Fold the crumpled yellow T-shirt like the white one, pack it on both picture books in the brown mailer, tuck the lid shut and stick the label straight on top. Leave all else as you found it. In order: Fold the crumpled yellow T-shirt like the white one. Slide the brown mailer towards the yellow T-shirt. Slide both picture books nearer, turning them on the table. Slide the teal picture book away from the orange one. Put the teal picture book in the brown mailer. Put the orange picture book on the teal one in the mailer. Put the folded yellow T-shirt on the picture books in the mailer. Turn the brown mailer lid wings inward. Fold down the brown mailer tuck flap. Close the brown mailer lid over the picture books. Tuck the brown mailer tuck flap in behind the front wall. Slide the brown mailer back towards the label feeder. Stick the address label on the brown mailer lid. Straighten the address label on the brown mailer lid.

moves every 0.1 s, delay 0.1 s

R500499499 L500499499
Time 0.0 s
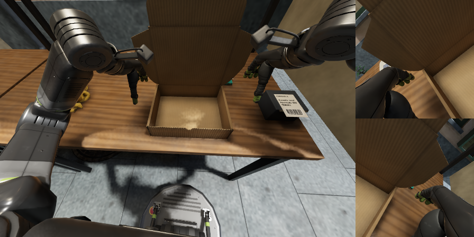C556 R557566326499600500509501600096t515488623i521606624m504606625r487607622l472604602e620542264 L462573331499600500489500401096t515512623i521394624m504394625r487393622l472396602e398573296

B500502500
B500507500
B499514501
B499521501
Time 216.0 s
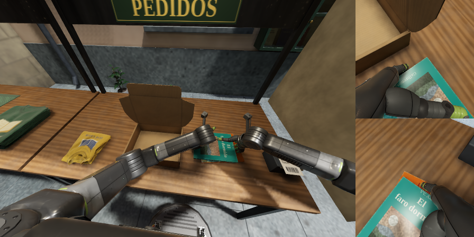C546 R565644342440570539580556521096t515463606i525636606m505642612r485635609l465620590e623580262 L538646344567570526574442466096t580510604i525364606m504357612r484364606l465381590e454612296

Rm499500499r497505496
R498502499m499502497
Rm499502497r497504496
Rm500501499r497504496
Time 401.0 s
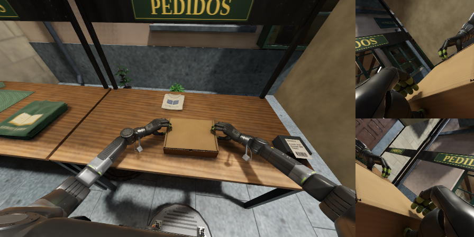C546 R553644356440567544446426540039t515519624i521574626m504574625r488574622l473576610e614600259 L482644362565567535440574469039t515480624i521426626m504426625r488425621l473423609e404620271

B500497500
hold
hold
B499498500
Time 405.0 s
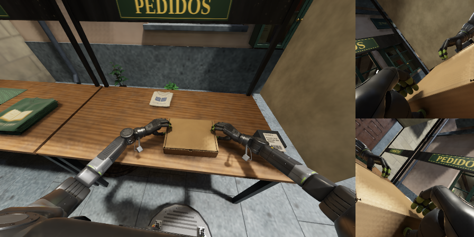C546 R553644356440567544446426540039t515520624i521574626m504574625r488574622l473576610e614600259 L482644362565567535440574469040t515481624i521426626m504426625r488425621l473423609e404620271

B500499500
B499497500
B499495500
B498493499
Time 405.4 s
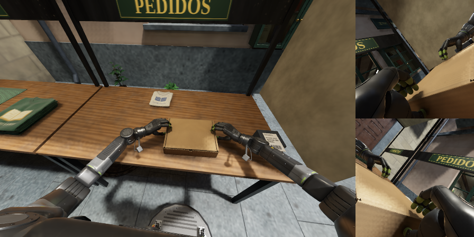C546 R553644356441568544446426540039t515520624i521574626m504574625r488574622l473576610e614600259 L482644362565567535440574469039t515480624i521426626m504426625r488425621l473423609e405619270

B498492499
B497491500
B498491500
B498490500
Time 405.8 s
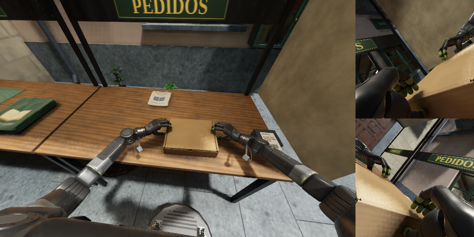C546 R553644356440567544446426540039t515520624i521574626m504574625r488574622l473576610e614600259 L482644362565567535440574469039t515480624i521426626m504426625r488425621l473423609e404620271

B497490500
B497489500
Rt504505500 B497490500
B498490500
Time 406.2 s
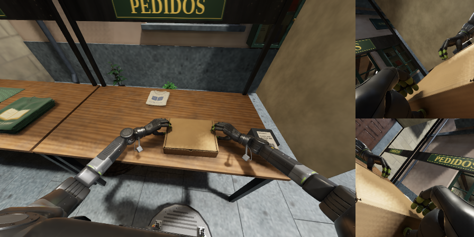C546 R553644356441568544446426540039t515519624i521574626m504574625r488574622l473576610e614600259 L482644362565567535440574469039t515480625i521426626m504426625r488425621l473423609e404620271

B498491500
B498492499
B498494500
B498495500
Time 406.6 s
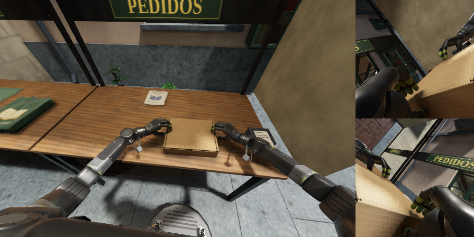C546 R553644356440567544446426540039t515520625i521574626m504574625r488574622l473576610e614600259 L482644362565567535440574469039t515481625i521426626m504426625r488425621l473423609e404620271

Rt505504500 B499497500
Lt507492499
B500499500
B499497500
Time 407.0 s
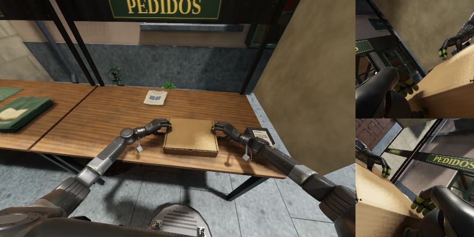C546 R553644356440567544446426540039t515520625i521574626m504574625r488574622l473576610e614600259 L482644362565567535440574469039t515481625i521426626m504426625r488425621l473423609e404620271

B499494500
B498492500
B498491500
B497491500
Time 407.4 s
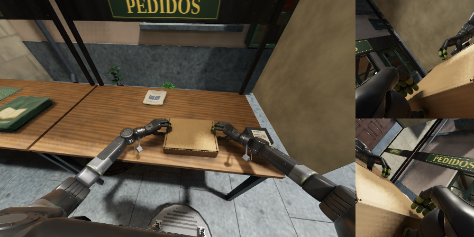C546 R553644356441568544446426540039t515520625i521574626m504574625r488574622l473576610e614600259 L482644362565567535440574469039t515480624i521426626m504426625r488425621l473423609e404619271

B498492500
Rt505504499 B498494500
hold
hold
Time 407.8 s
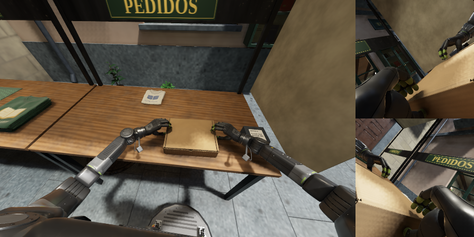C546 R553644356440567544446426540039t515520625i521574626m504574625r488574622l473576610e614600259 L482644362565567535440574469039t515480624i521426626m504426625r488425621l473423609e404620271

Lt506492498
hold
hold
hold
R502495495501502502500 L498494499499501501500t505493499
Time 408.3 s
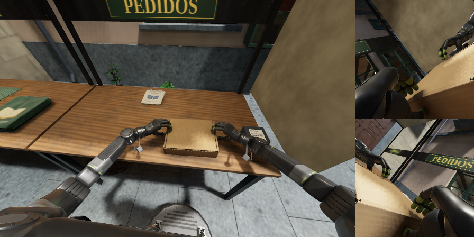C546 R553644356441568544446426540040t515519624i521574626m504574625r488574622l473576610e614600259 L482644362565567535440574469039t516480624i521426626m504426625r488425621l473423609e405620270

R508492491502505502500t505505500 L493490500498501503500
R516489484504509502500 L490485501497501506500t505494500
R522490479505513502500 L492484500496501508500t502497500
R524492475506515503500t497499500 L496484501496502510500t497503501
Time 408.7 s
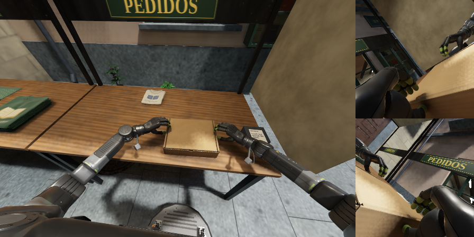C546 R557641353443565550450424542036t519523624i521574626m504574625r488574622l473576610e617600253 L480641362562572532436570467033t521474623i521426626m504426625r488425621l473423609e401617272

R522494473506515503500t496497500 L499485501496502511500t495506501
R520495473506514503500t496496500 L501487502495502511500t495506501
R518496472506515503500 L501488502495502511500
R517497473507515503500 L501488503495502511500
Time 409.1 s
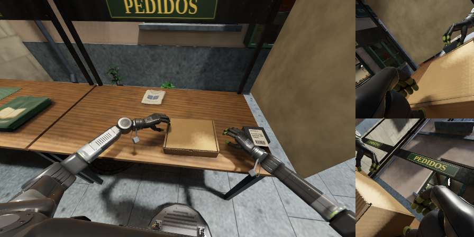C546 R566639344452559565461419545038t516521624i521574626m504574625r488574622l473576610e619603236 L479636363552581526426558465038t516479624i521426626m504426625r488425621l473423609e394607279

R517499474506515502500 L501488503495502512500
R519499477506515502500 L501488502495502512500
R522499480506515502500 L501490502495502512500
R524500483506515503500 L501491503495502512500
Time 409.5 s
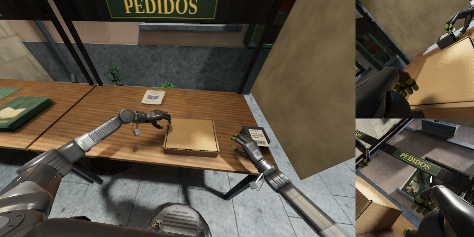C546 R573638335464552578473415545039t515520624i521574626m504574625r488574622l473576610e614609218 L479632364540590519418544464039t515480625i521426626m504426625r488425621l473423609e392598287

R526501484506515503500 L502491503495503512500e505480520
R528502485506515503500 L504490503495503513500
R531503486506515502500 L505490502495503514500
R533504488506515502500 L507491502494502514500
